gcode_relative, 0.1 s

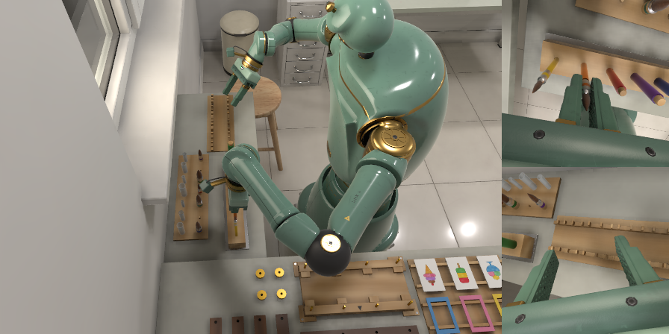R 480 -184 876, 57 34 -75, 34 -92 -16, 66. L 487 245 869, 11 0 -99, 0 -100 0, 10. Base. Camera 483 788 1809, -4 -58 -81, -100 7 0

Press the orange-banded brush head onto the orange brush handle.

T2 G91 G1 X0.7 Y0.7 Z-4.2 A0.0 B0.0 C0.0 S0.0
